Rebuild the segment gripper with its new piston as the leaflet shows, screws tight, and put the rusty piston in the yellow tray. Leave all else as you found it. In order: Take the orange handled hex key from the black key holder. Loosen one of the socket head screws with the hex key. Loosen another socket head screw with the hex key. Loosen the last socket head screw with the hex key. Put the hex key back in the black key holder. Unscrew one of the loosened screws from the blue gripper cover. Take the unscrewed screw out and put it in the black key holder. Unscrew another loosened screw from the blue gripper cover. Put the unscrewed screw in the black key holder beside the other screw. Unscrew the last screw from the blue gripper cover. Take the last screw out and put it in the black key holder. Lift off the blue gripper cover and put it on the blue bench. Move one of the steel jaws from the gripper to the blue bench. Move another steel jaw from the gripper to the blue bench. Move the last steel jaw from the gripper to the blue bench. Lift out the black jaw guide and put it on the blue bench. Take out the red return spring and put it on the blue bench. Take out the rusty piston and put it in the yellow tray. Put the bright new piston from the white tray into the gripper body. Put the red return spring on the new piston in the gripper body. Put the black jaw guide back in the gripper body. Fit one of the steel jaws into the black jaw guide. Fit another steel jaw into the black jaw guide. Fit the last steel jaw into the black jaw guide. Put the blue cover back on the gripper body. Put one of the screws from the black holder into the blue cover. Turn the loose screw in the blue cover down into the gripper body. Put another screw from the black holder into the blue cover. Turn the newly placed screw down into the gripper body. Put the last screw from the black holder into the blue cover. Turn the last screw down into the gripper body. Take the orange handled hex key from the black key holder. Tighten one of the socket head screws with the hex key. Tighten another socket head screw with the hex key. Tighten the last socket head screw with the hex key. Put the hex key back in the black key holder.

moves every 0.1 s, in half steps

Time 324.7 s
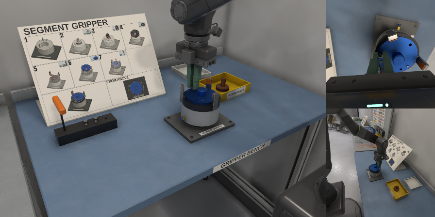C530 R523588430500600500567500425009e572473374

R503498500500606500500
R503500500500606500500
R503500500500606500500
R501500499500606500500
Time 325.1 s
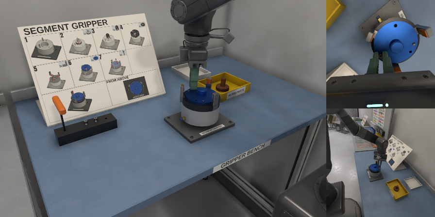C530 R523588430500600499494499400009e572473375

R501498499500598500500
R501498499500562500500
R501498499500524500500
hold
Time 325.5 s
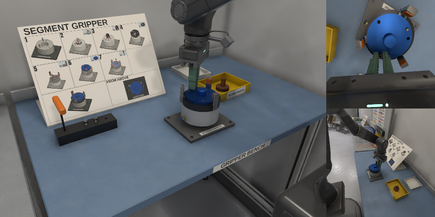C530 R523588430500600499457499410009e572473375

hold
R501498499500498500515
R503498500500500500506
hold
hold
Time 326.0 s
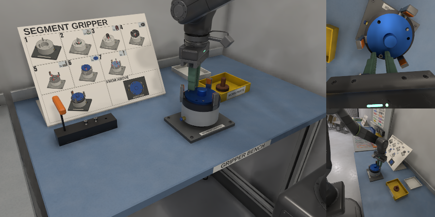C530 R524588430500600499457499410015e572473375

R501500499
hold
R501498499500492500500
R501496499500456500500
R501494499501416501500
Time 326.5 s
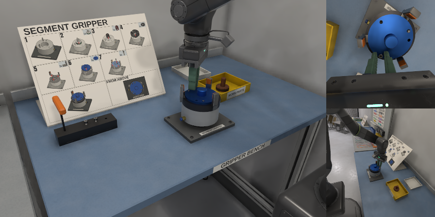C530 R524588430500600499470499405015e572473375

R501496499501398501500
R501498499500394500500
R501498499500394500500
R503498500500394500500
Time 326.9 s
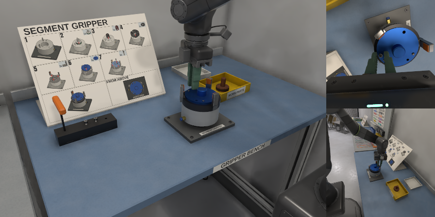C530 R523587430500600500545500411015e573473374

R503498500500394500500
R500500500500394500500
R500500500500394500500
R501498499500394500500
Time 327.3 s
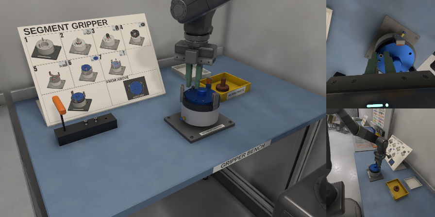C530 R523587430500600500595500469015e572473374

R503498497500394500500
R503498497500394500500
R501498499500394500500
R501498499500394500500
